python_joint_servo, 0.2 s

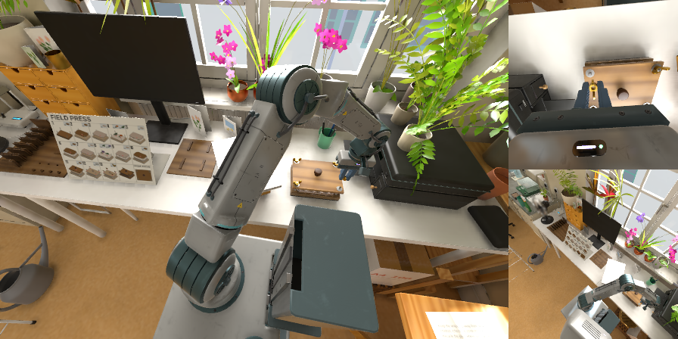R joints 112 45 -32 90 28 53 -67, -330 -411 158, 0 0 -100, 100 6 0, 15. Torso joints 505. Base. Head -80 53. Camera -64 76 773, 10 -60 -80, -99 -17 0
arm.servo_j([1.962, 0.786, -0.555, 1.574, 0.489, 0.922, -1.174])
arm.gripper.move(0.015)
torso.move(0.505)
base.move(0.000, 0.000, 0.000)
head.move(-1.400, 0.919)

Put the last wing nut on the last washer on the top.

arm.servo_j([1.974, 0.805, -0.547, 1.567, 0.497, 0.911, -1.182])
arm.gripper.move(0.000)
